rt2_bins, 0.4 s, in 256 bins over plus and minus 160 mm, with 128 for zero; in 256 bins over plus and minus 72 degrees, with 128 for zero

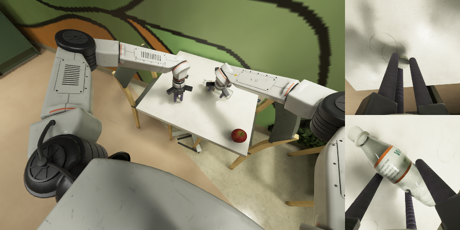R 764 29 784, 44 4 -90, 89 -16 43, 82. L 599 231 773, 0 0 -100, 11 -99 0, 29. Camera 119 33 1423, 47 23 -85, 44 -90 0

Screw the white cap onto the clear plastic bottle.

0 123 132 155 162 109 106 79 128 128 171 128 128 164 255
